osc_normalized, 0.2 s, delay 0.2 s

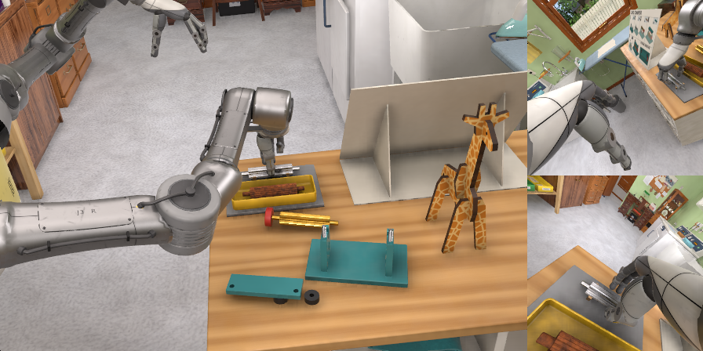R 660 216 41, 0 0 -100, 10 99 0, 37, tips 14 24 134, 25 77 136, 7 77 135, -11 44 71. L 490 464 266, 0 0 -100, -100 0 0, 104, tips 9 10 133, 25 -112 135, 6 -113 135, -11 -113 131. Camera 510 -903 758, 10 83 -55, 98 -17 -8

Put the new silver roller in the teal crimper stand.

[0.002, 0.002, -0.027, 0.000, 0.000, 0.000, 0.30, 0.000, 0.000, 0.000, 0.000, 0.000, 0.000, 0.000, 0.000, 0.000, 0.000, 0.000, 0.000, 0.000, 0.000, 0.000, 0.000, 0.000, 0.000, -1.00, 0.000, 0.000, 0.000, 0.000, 0.000, 0.000, 0.000, 0.000, 0.000, 0.000, 0.000, 0.000]
